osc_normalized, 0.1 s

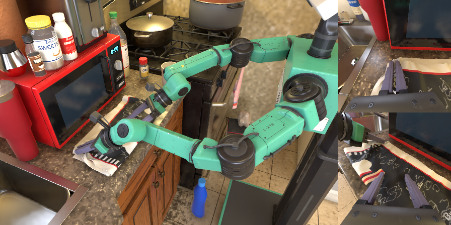R 602 264 17, 61 55 -57, 66 -75 0, 60. L 692 443 19, 82 14 -55, 17 -99 0, 4. Camera 202 842 622, 31 -72 -62, -92 -39 0

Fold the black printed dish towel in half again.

[0.000, 0.000, 0.000, 0.000, 0.000, 0.000, -0.50, -0.003, 0.016, 0.001, 0.002, 0.012, 0.006, 0.84]
